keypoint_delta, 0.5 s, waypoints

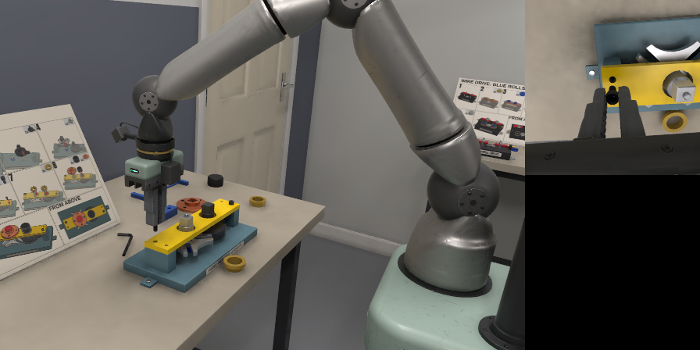R -172 375 791, 0 100 0, 43 0 90, 12. Camera 1360, 3 33 94, 100 -8 0

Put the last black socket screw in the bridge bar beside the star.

R500512501502500504499500495
